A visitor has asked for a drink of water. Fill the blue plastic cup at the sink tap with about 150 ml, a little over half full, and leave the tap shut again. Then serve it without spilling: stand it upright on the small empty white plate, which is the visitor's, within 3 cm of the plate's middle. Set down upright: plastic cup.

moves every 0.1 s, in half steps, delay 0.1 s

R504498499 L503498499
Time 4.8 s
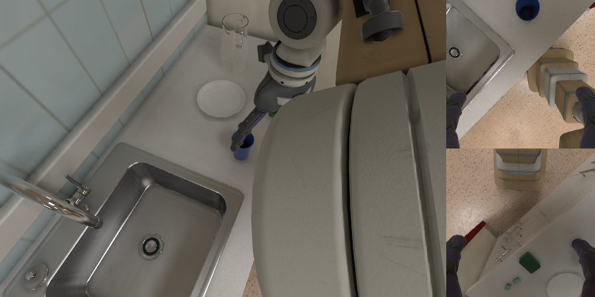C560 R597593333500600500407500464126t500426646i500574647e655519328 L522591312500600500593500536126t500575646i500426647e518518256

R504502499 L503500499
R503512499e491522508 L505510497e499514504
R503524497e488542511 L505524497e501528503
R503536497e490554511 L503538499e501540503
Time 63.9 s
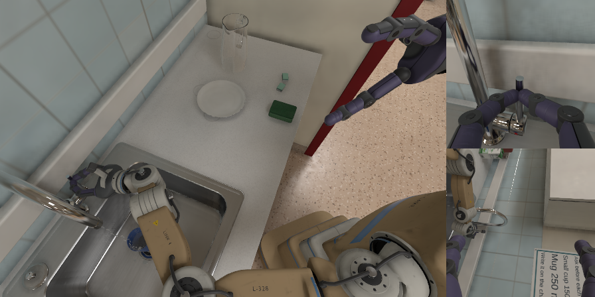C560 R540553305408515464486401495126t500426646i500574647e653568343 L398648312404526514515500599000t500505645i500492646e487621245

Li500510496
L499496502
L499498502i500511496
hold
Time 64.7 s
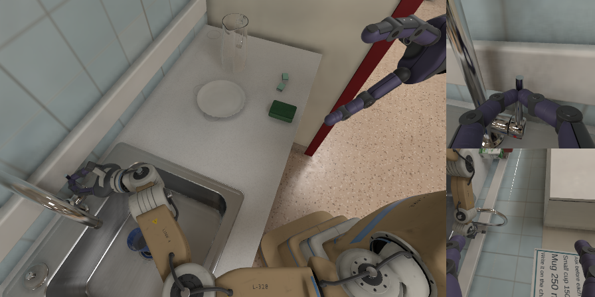C560 R540553305408515464486401495126t500426646i500574647e653568343 L396648312404526514515500599000t500504645i500492647e487621246

L499496504e499494510
hold
L503496499500500500500
hold
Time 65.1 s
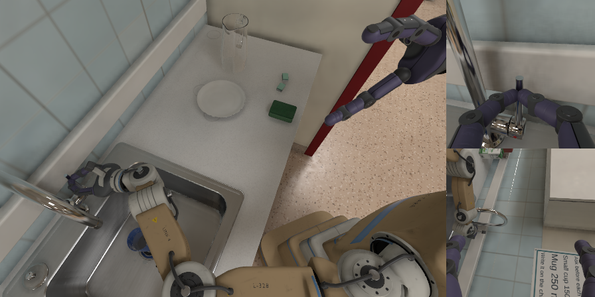C560 R540553305408515464486401495126t500426646i500574647e652568343 L396648312404526514515500599000t500504645i500491647e486620247

hold
L502496501
hold
hold
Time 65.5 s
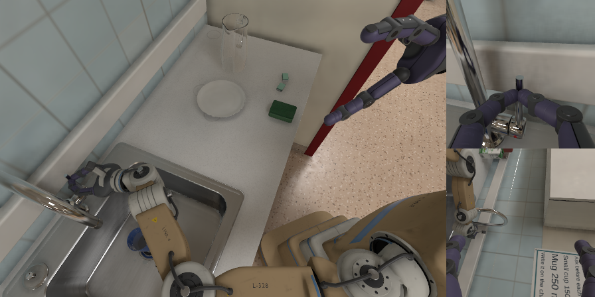C560 R540553305408515464486401495126t500426646i500574647e653568343 L397648312404526514514500599000t500504645i500492647e486620247

L506496502t500496499i500510496
L510496501t500507502i500499500
L515496501t500529504i500474502
L522494499t500549501i500455500
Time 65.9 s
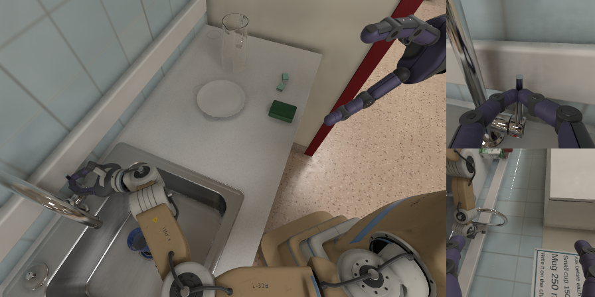C560 R539553305408515464486401495126t500426646i500574647e653568343 L397648312404526514514500599000t500505646i500491647e486620246

L530494493i500456499
L536494493500502500500t500526497
L542494493
L547496493501502498500
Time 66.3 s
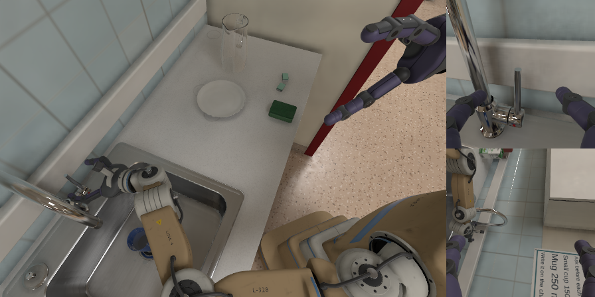C560 R540553305408515464486401495126t500426646i500574647e653568343 L402648312405526515515500599089t500553647i500448648e487619243

L551498494499502496500
L555498493499502496500
L558502492499504496500
L558510492499506491500
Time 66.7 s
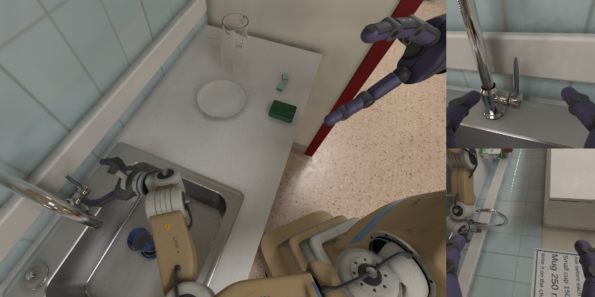C560 R540553305408515464486401495126t500426646i500574647e653568343 L413648311405528517517500598097t500557646i500443647e487618239

L559522494498508487500
L555530493496510486500
L549534491495510484500
L542536487495510484500
